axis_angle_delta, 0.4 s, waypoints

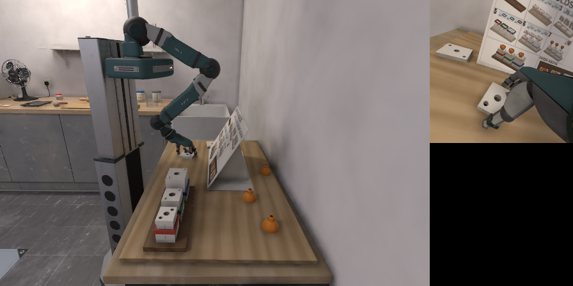R 227 106 32, 1 35 -94, 100 -3 0, 60, tips 15 -4 124, 15 98 125, 6 44 74. Base. Camera 626 -952 528, -21 91 -36, 97 24 2

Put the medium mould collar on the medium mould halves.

position: 0.0 0.0 -0.2; rotation: -0.17 -0.02 -0.99 0.7; gripper: 5.2; thumb: 0.0 0.5 0.0; index: 0.0 -0.6 0.0; middle: 0.0 0.0 -0.1
base: 0.0 0.0 0.0
